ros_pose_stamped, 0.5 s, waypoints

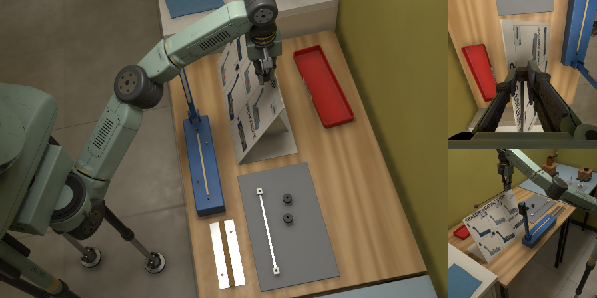R 650 434 321, 0 0 -100, -95 -30 0, 15. Base. Camera 829 -362 1351, -20 46 -86, 97 21 -12
pose: {position: {x: 0.6499, y: 0.4339, z: 0.3207}, orientation: {x: -0.808, y: 0.590, z: -0.001, w: 0.001}}
gripper: {position: 0.0152}
base: {forward: 0.0000, left: 0.0000, turn_left: 0.000}

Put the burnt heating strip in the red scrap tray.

pose: {position: {x: 0.6502, y: 0.4338, z: 0.3203}, orientation: {x: -0.808, y: 0.589, z: -0.001, w: 0.000}}
gripper: {position: 0.0004}
base: {forward: 0.1277, left: 0.0497, turn_left: -0.002}
